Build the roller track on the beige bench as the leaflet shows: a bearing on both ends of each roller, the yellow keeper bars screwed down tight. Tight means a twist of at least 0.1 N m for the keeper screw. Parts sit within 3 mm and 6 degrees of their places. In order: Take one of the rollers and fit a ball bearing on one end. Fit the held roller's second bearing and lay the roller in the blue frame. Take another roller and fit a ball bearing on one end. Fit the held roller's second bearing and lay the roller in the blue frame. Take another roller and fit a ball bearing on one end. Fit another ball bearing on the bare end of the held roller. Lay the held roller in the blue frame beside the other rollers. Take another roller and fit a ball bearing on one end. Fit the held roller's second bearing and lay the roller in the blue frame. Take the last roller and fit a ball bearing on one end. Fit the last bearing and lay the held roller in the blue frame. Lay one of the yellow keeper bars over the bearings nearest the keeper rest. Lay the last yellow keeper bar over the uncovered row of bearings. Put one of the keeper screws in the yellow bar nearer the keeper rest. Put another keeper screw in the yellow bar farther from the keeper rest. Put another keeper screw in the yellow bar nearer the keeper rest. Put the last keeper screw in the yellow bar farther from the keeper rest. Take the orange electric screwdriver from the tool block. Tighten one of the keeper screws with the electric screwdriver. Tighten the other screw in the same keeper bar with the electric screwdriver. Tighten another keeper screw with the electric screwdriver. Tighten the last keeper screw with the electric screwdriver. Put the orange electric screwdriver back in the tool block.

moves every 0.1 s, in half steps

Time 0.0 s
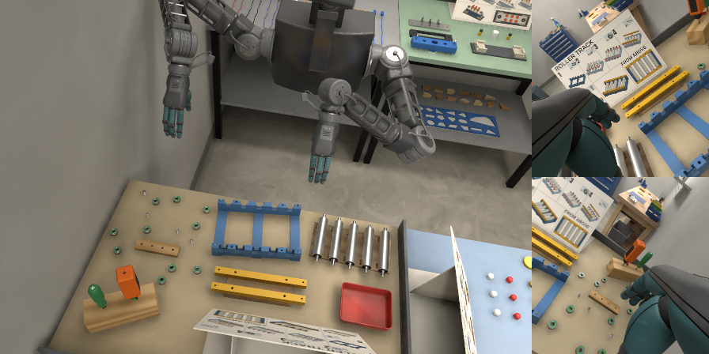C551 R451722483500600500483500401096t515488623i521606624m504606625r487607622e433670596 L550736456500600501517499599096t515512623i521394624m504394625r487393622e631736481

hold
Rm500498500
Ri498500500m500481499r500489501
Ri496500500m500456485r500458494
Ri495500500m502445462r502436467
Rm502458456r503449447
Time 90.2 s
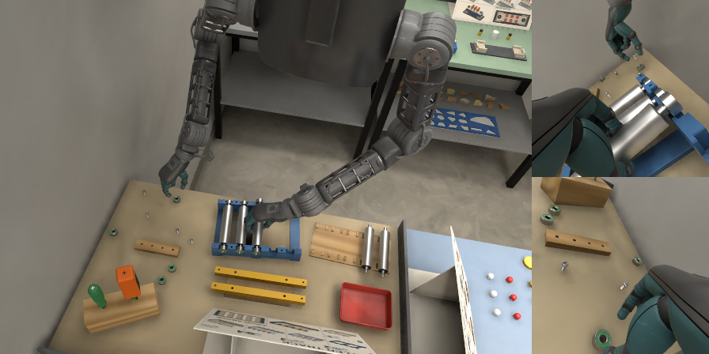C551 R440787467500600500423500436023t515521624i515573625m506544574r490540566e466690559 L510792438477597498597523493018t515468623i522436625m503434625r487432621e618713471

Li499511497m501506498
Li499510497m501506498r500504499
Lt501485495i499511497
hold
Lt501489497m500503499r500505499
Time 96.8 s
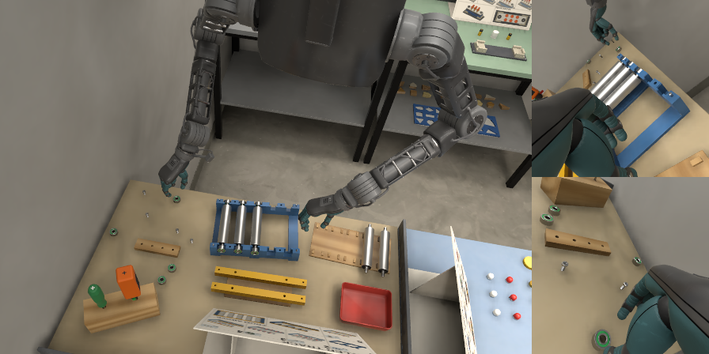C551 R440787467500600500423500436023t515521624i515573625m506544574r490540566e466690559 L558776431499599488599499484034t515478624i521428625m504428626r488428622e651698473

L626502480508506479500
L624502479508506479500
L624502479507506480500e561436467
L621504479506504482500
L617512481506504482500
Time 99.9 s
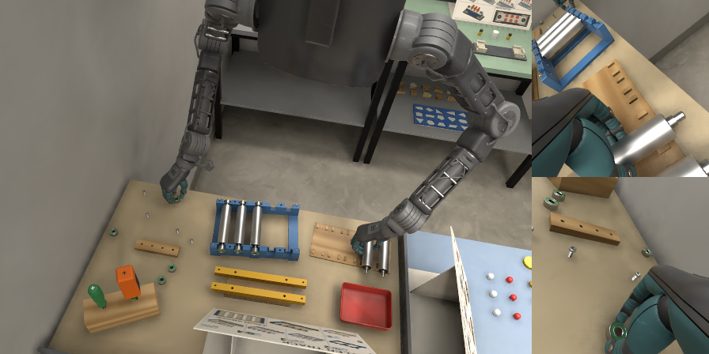C551 R440797466500600500423500436012t515528625i515566626m506544574r490540566e470695555 L600796424520598495595479478027t515474624i521432625m504432625r487432622e665686462

Rt500506498i501492497m500500498r500501498 Lt502477493r500505499
Rt501510497i502488496m500500497r500500497
Rt501511497 Lm500508498
R500498500t501512497m500500497r500500497 L500496500
R500484500m500500497r500500497 L501482498
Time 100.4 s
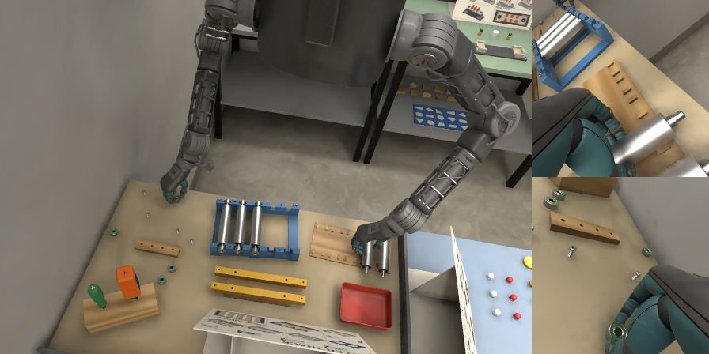C551 R440798466500600500423500436011t515529624i515564625m506544572r490540563e470695555 L600796424520598495595479478026t515474624i521433625m504433625r487432622e665686462

R504466498498500499500m500500497e484482515 L501462498500498500500e516480505
R517444487497504488500m500500497r500500497 L497432498500488500500e527464507
R533432475494506474500 L486408495501476498500e532456511
R555434458492510460500m500500497r500501497 L463398486502460497500e518474520
R575446448491512451500 L438404477504444498500e491510536
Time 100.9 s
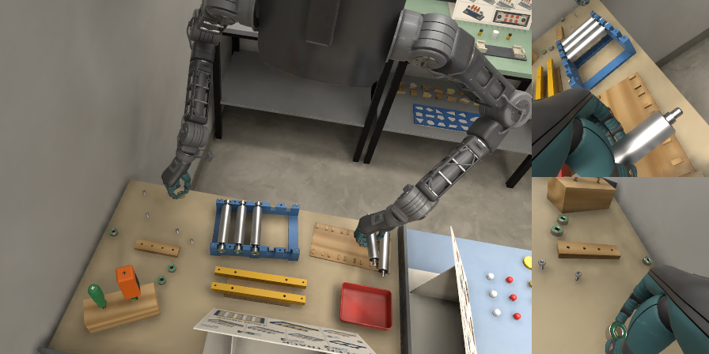C551 R447784462516599496421510439011t515529624i515564625m506544567r490541558e462689558 L598778422522598499597478493026t516474624i520433625m504433625r487434622e670679465

R583456439490514446500m500500497r500501498 L414428472504434498500
R586462439488514442500 L403452467502432497500t499477493r501504499
R585466441487514439500 L397470462502432497500
R581468443487514439500m500501498r499501499 L394476463502432497500
R582468441487514439500e476512472 L395480464504432495500
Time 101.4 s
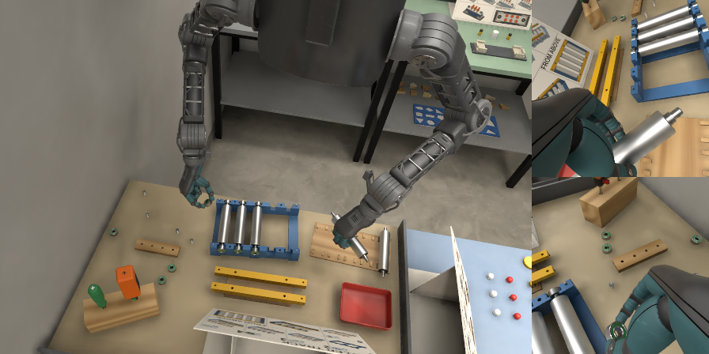C551 R470774446560578483428543446011t515529624i515564625m506544564r490542556e456691553 L573766415521597514585475547026t516474624i520433625m504433625r488434622e651698475

R584470442486516438500e482516470 L393480464502432497500
R585470443486516438500 L393480464502436497500
R587470442487516439500 L394478465502442497500e372548489
R591470440488514442500 L413482469501456498500e412530468
R595472438488514442500 L439486478501470498500e452516460
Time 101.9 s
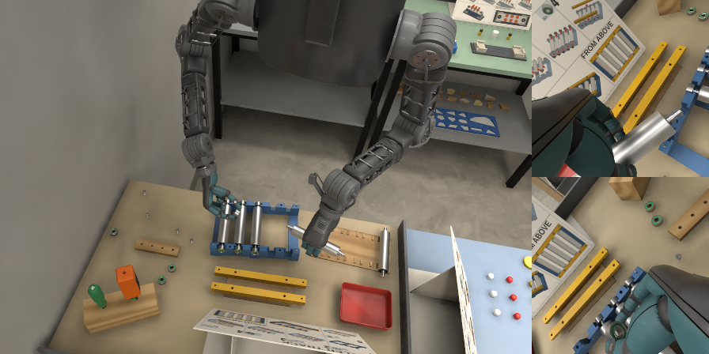C551 R493764431587536466451570447011t515529624i515564625m506545562r489542556e455697545 L547761407513596526550471582026t516474624i520433625m504433625r488434622e620712475

R597478442489514447500 L473494490e483508473
R588484447492512457500 L488496496500496500500
R573492461496508472500
R553498474496504485500
R528500486 Lt498478493
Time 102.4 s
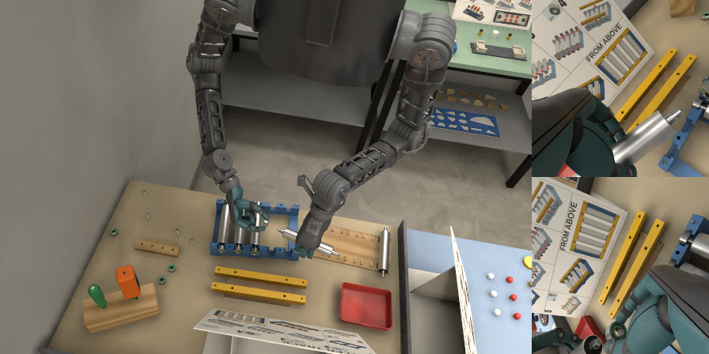C551 R513759419590504457471579446011t515529624i515564625m506545562r489542556e463705537 L543761406512596527544471585026t516474624i520433625m504433625r488434622e617714472

hold
hold
hold
hold
R515498493
R528496486
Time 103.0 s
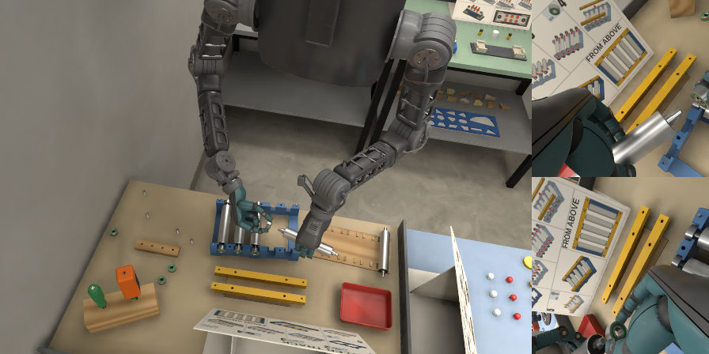C551 R515759418590503457471579445011t515529624i515564625m506545562r489542556e465706536 L543761406512596527544471585026t515474624i520433625m504433626r488434622e617714472

R533494482
R525498486
R519500491
R517502493
R511500495
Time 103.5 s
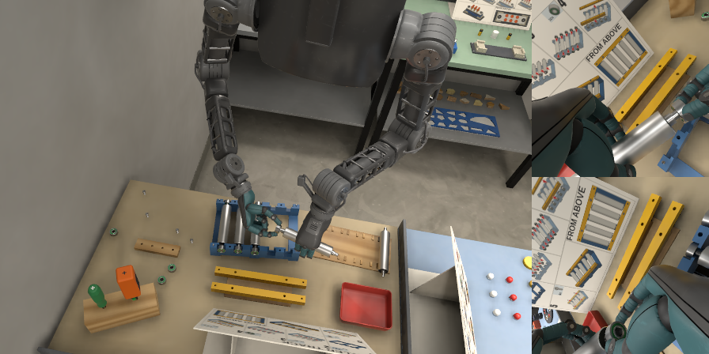C551 R522759415590503457471579445011t515529624i515564625m506545562r489542556e470708533 L543761406512596527544471585026t515474624i520433625m504433626r488433622e617714472

hold
hold
R500500500 Li501511497m500507498r500505498
hold
Rt501506499i501495499
Rt501500500i500499500
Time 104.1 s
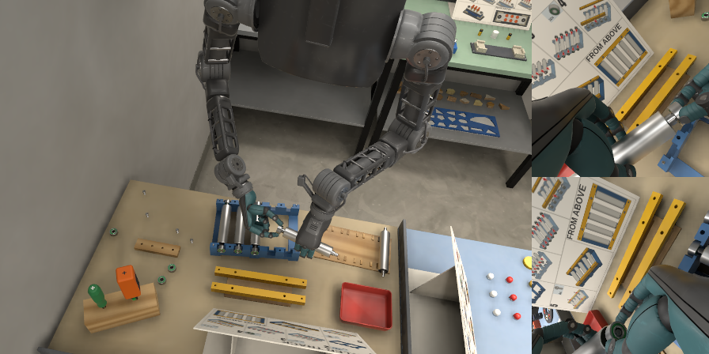C551 R522759415590503457471579445011t515529624i515565625m506545562r489542556e470708533 L543761406512596527544471585026t515474624i522433625m504433626r487433622e617714472

Rt500498500i500502500
Rt500496500i500504500
Rt499493500i500507500m500499503r500499502
Ri500507500m500499506r500499505
Ri500504500r501498508
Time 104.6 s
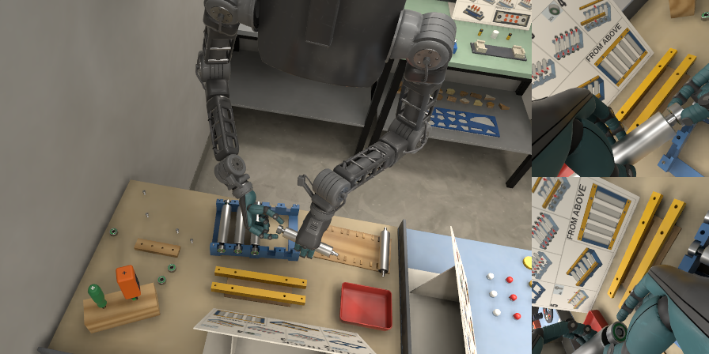C551 R522759415590503457471579445021t515522624i515572625m506544565r489542558e470708533 L543761406512596527544471585026t515474624i522433625m504433626r487433622e617714472

Rm500500506
Rm500500506r500499505
Rr500500503
R489500505m500500503
R470498511
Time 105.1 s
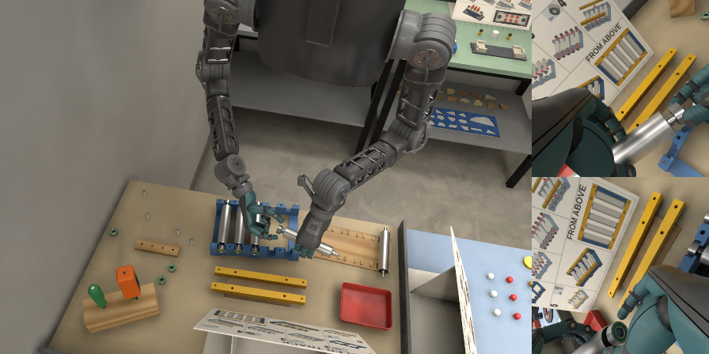C551 R522759415590503457471579445023t515520624i515573625m506544573r490540566e470708533 L543761406512596527544471585026t515474624i522433625m504433626r487433622e617714472

R438500514504498508500
R411504510508496523500
R393510494513494539500 L500500500500508500500
R387516475517494552500 L500500500500524500500
R386520460519492558500 L501500498498544499500
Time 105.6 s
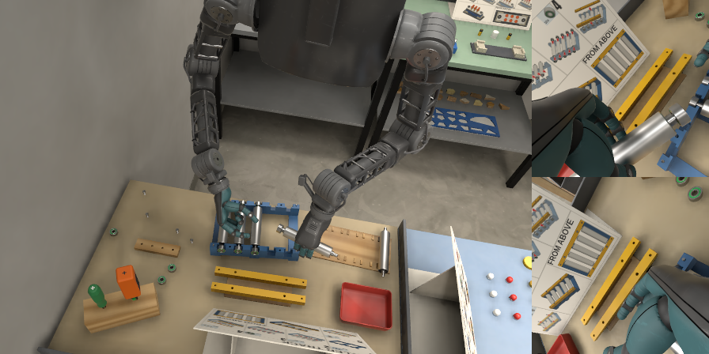C551 R500762415588528462455574450023t515520624i515573625m506544574r490540566e461705534 L543761406514596526550471581026t515474624i522433625m504433626r487434622e619713470

R391524453521492562500 L500498500498560499500
R395526451523492564500 L499498502498570499500
R401526453522494565500 L499498502500574500500
R404526452522492565500 L499498502500576500500
R404528452522492565500 L500498503500576500500
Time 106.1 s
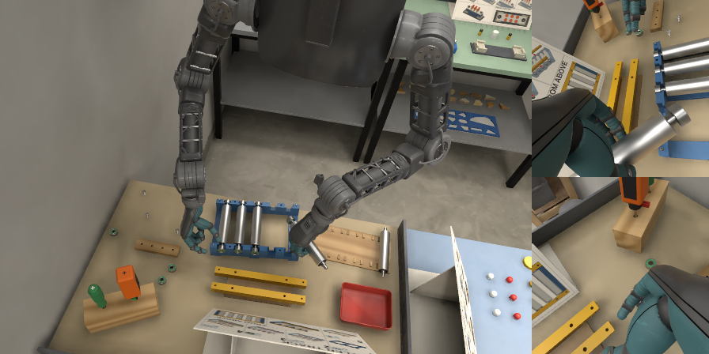C551 R472770404560576477423548459023t515520624i515573625m506544574r490540566e455709517 L543761406526596513587471540026t515474624i522433625m504433626r487434622e627711456

R402528451523492564500 L500500503498576499500
R399530452521492562500 L500500503498576499500
R401536453521492560500 L500500503500576500500
R407546455519494556500 L502498504500574500500
R431552465514494542500 L503498502499574502500
